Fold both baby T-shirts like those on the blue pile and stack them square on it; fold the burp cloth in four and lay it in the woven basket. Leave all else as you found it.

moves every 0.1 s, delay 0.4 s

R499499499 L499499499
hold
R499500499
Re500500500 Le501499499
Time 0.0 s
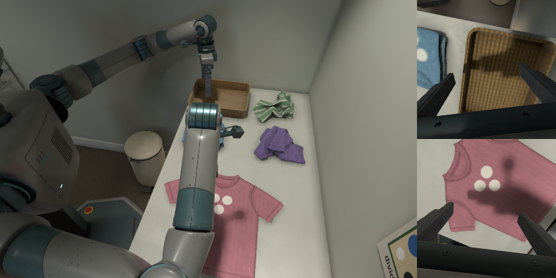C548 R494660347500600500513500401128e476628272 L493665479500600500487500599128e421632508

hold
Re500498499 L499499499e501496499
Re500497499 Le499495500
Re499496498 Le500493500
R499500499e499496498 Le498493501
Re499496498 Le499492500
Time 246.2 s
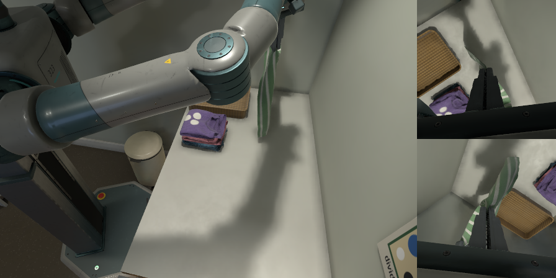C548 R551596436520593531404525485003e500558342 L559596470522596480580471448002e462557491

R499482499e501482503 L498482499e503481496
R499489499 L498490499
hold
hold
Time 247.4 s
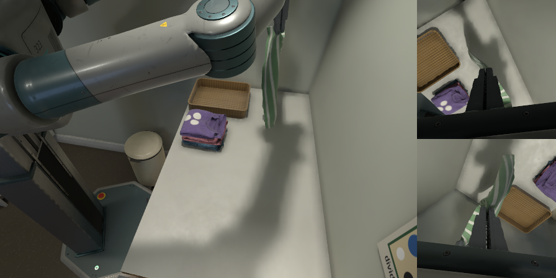C548 R551583436520593531404525485003e500543342 L559584470521596480580471448002e462542492

hold
hold
hold
hold
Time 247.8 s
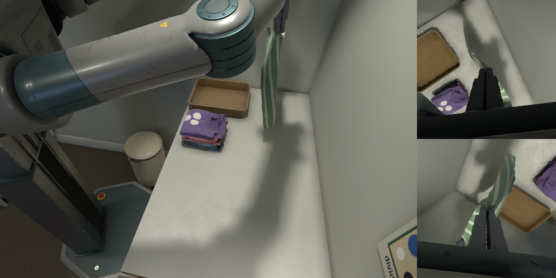C548 R551583436520593531404525485003e500544342 L559584470521596480580471448002e462542492

hold
hold
hold
hold
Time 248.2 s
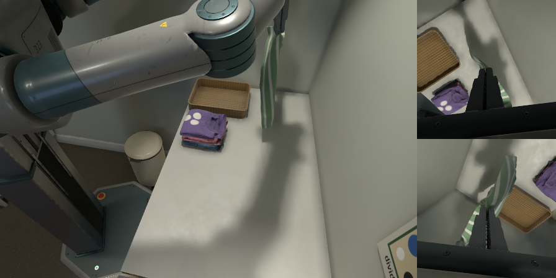C548 R551583436520593531404525485003e500544342 L559584470521596480580471448002e462542492

hold
hold
hold
hold
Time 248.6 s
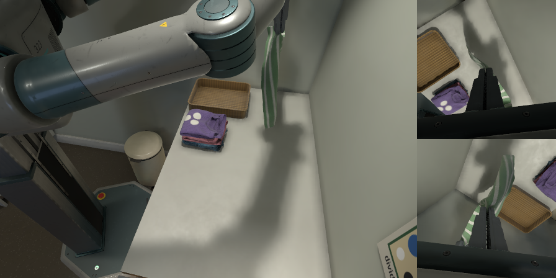C548 R551583436520593531404525485003e500543342 L559584470521596480580471448002e462542492

hold
hold
hold
hold
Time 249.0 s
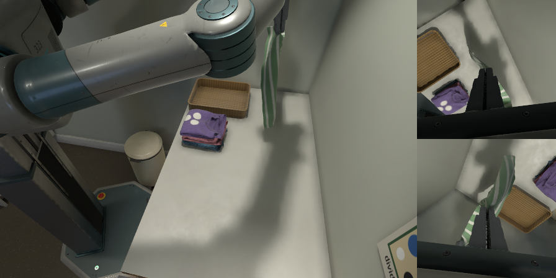C548 R551583436520593531404525485003e500543342 L559584470521596480580471448002e462542492

hold
hold
hold
hold
hold
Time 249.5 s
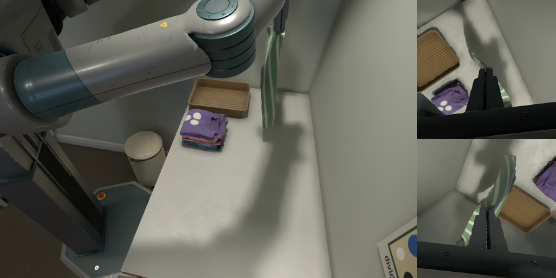C548 R551583436520593531404525485003e500543342 L559584470521596480580471448002e462542492

B500500494
B500500481
B500500465
B500500452
B500500441
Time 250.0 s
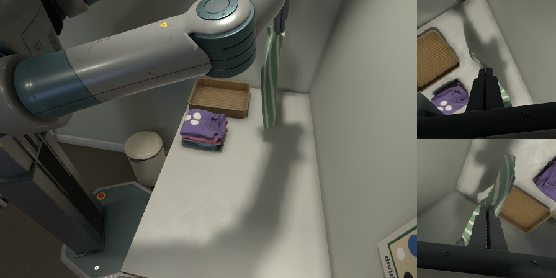C548 R551583436520593531404525486003e500543342 L559584470521596480580471448002e462542492

B500500434
B500500431
B500500432
B500500437
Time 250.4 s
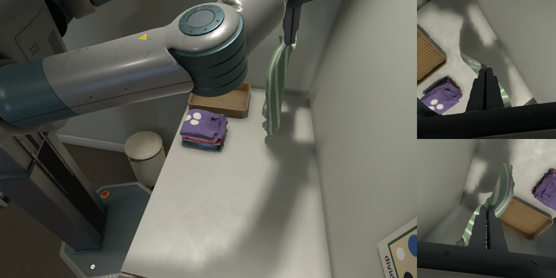C548 R556583414524593528403525497003e495543329 L568584447519595477574471439002e472542482

B500500446
B500500459
B500500473
hold
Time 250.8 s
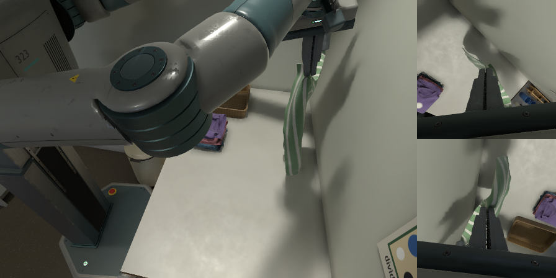C548 R557583374529593523405525517003e481543303 L576584403514596474560471425002e489542458

L498499503
hold
hold
hold
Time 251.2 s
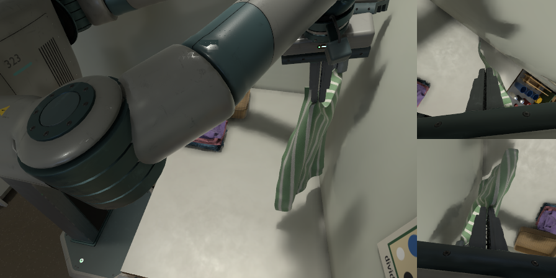C548 R555583352531593520407525527003e469544289 L577584380511596473551471419002e498542441

hold
hold
hold
hold
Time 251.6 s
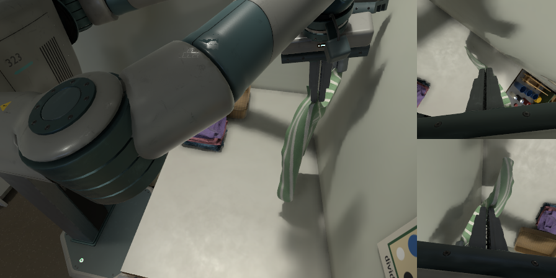C548 R555583354531593520407525527003e469543289 L577584381511595472551471419002e498542441

hold
hold
hold
hold
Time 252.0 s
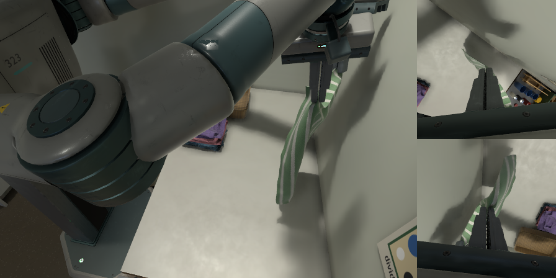C548 R555583353531593520407525527003e469543289 L577584381511596473551471419002e498542441

hold
hold
hold
hold
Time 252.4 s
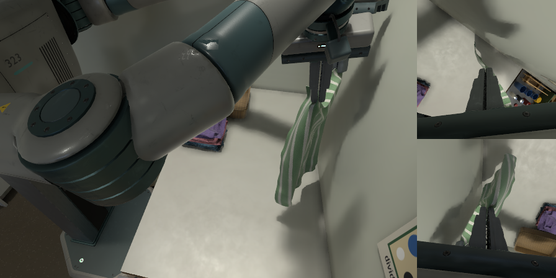C548 R555583353531593520407525527003e469543289 L577584381511596473551471419002e498542441

hold
hold
hold
hold
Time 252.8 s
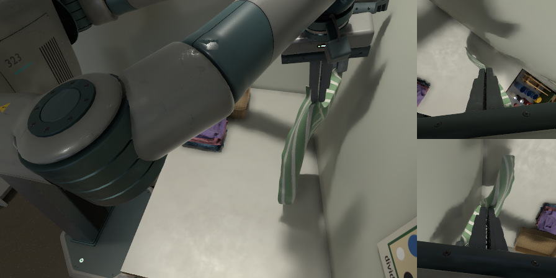C548 R555583353531593520407525527003e469543289 L577584381511596473551471419002e498542441

hold
hold
hold
hold
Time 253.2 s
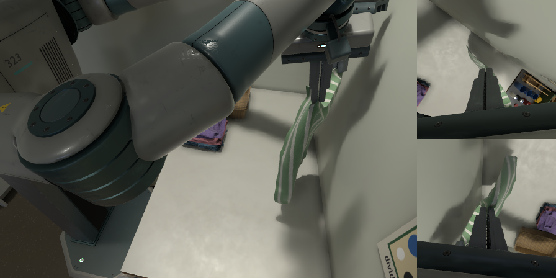C548 R555583353531593520407525527003e469543289 L577584381511596473551471419002e498542441

hold
hold
hold
hold
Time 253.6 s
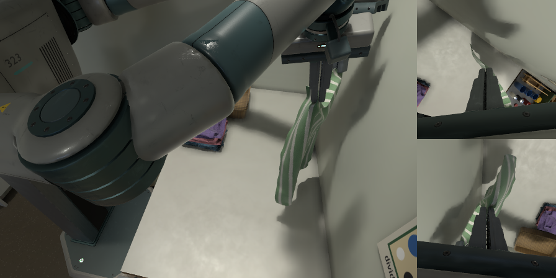C548 R555583353531593520407525527003e469543289 L577584381511596473551471419002e498542441

hold
hold
hold
hold
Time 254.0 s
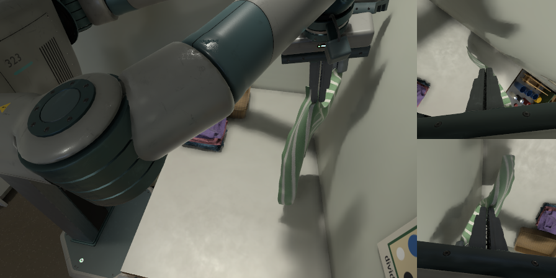C548 R555583353531593520407525527003e469543289 L577584381511596473551471419002e498542441

R496499499 L493499500500499500500
R493499499500499501500 L489499500501498500500
R489499498 L484499500501498500500
R486498499499499501500 L481499500501497501500
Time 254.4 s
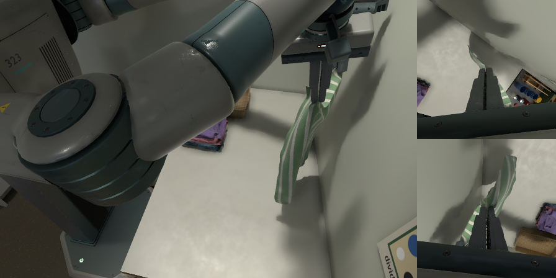C548 R555583353531593520407525527003e469543289 L577584381511596473551471419002e498542441

R483498497499499502500 L477499500501496502500
R481498496 L473498501501496502500
R479499495499498503500 L470498501501495502500
R476499496499498503500 L468497501502494502500
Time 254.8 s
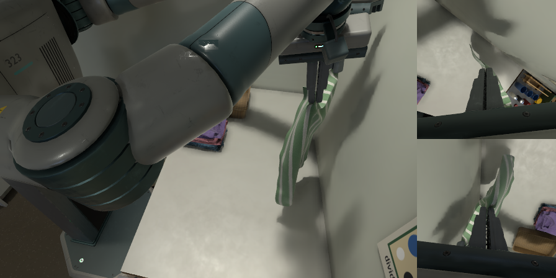C548 R553583353530593520407525526003e469544288 L574584381512596474553472420002e498542445

R473500497499498503500 L465498501502494503500e497496515
R471501496499498503500 L463499502502493503500
R468501496499497504500 L459499503502493503500
R465500497499497505500 L455499503502492503500
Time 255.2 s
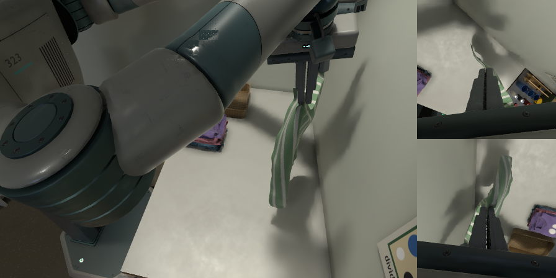C548 R546583352528594519406523524003e467543284 L564584381512596476559474423002e497543453

R461500499499497505500 L451499503503492504500
R457501500499497505500 L449501503503492505500e496496513
R456502499499497505500 L449501502503492505500e496494510
R456502498499497506500 L450500502503492505500e496494509
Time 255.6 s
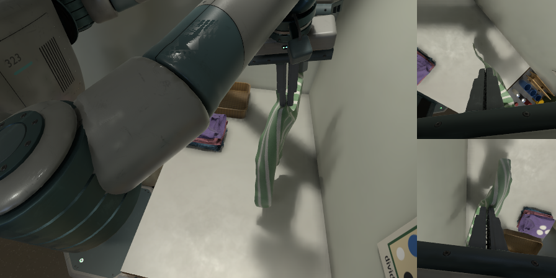C548 R536584350524595519404520521003e465543278 L551584382511597480566477428002e496541461

R457501498499497506500 L449499503503492506500e496495508
R457500499499497506500 L448499504503492506500e496495508
R457500501499497505500 L448500506503492506500e496495508
R456501503500497505500 L448500508503493506500
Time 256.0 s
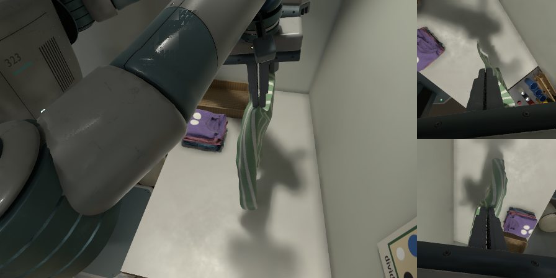C548 R521584350518597518403515517003e462543272 L533584383509598484574483435002e493540468

R455501504500497506500 L447501508502493506500
R455501505500496506500 L447502507502494506500
R453501505500496506500 L446502508502494506500
R451502506500497506500 L446502508503494506500e496494506
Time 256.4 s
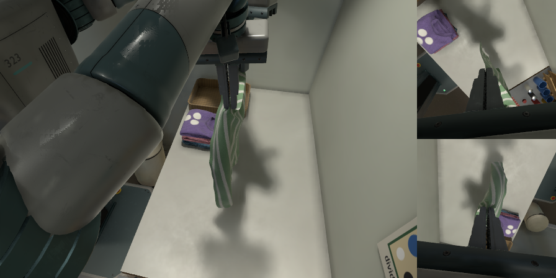C548 R506585350511598518401509513003e459542268 L515584384505599488581489443002e491537472

R451504506500497506500 L446503507503494507500e496493504
R452505507501497506500 L448504506502495507500e497494502
R453505507501497506500 L450505505502495507500
R454505508501498506500 L453505505501495507500
